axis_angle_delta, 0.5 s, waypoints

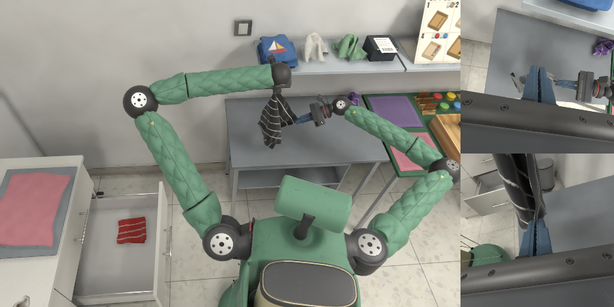R 735 -46 938, -12 87 -47, 99 14 0, 2. L 707 94 1161, 61 -2 -80, 11 -99 10, 2. Base. Camera -408 204 2120, 61 3 -79, 10 -99 3

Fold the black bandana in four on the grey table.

right position: 1.5 -1.8 2.9; rotation: -0.99 -0.16 0.02 15.2; gripper: 0.0
left position: 0.4 3.5 -1.7; rotation: -0.75 0.54 -0.39 6.8; gripper: 0.0
base: 0.0 0.0 0.0
